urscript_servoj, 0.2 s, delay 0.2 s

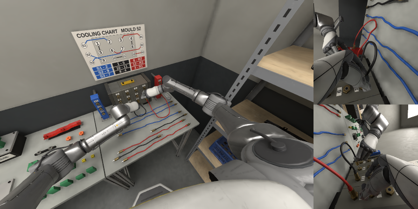R joints 47 39 -42 70 116 -48 -111, 766 -136 124, 56 40 -72, -28 91 30, 12, tips 16 31 122, 18 71 124, 6 46 80, -11 44 71. L joints 42 22 -62 86 12 -41 -13, 720 -20 79, 67 13 -73, -20 98 0, 0, tips 18 -40 123, 19 -62 124, 7 -49 69, -11 -46 61. Torso joints 873. Base. Camera 134 -27 712, 65 -22 -73, -32 -95 0
servoj([0.8277, 0.6792, -0.7390, 1.2233, 2.0324, -0.8332, -1.9310]) # right
rq_move(227) # right
set_thumb([0.016, 0.031, 0.122]) # right
set_index([0.018, 0.071, 0.124]) # right
set_middle([0.006, 0.046, 0.080]) # right
set_ring([-0.011, 0.044, 0.071]) # right
servoj([0.7385, 0.3903, -1.0890, 1.5036, 0.2163, -0.7080, -0.2184]) # left
rq_move(255) # left
set_thumb([0.018, -0.040, 0.123]) # left
set_index([0.019, -0.062, 0.124]) # left
set_middle([0.007, -0.049, 0.069]) # left
set_ring([-0.011, -0.046, 0.061]) # left
set_torso([0.873])
set_base([0.000, 0.000, 0.0000])

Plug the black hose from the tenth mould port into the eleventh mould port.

set_index([0.017, 0.070, 0.123]) # right
set_middle([0.006, 0.047, 0.080]) # right
servoj([0.7263, 0.3797, -1.0807, 1.4949, 0.1684, -0.7034, -0.2128]) # left
set_thumb([0.018, -0.046, 0.120]) # left
set_index([0.020, -0.055, 0.121]) # left
